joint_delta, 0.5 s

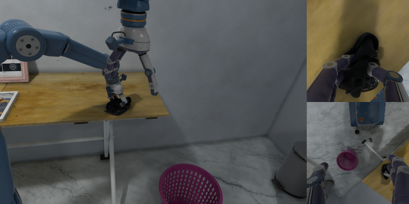R joints 169 -12 95 12 -74 -91, 495 -160 1066, 0 0 -100, 0 100 0, 126, tips 0 -75 146, 12 74 147, -12 74 147. L joints 109 -14 48 3 -44 98, 744 84 767, 28 -2 -96, -8 -100 0, 3, tips 0 15 142, 12 -6 146, -12 -4 142. Torso joints 597. Camera 89 -451 1316, 75 40 -53, 52 -85 10

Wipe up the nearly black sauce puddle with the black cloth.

R498500498500500500500 L495500497499499501497t500473485i500526485m500515491
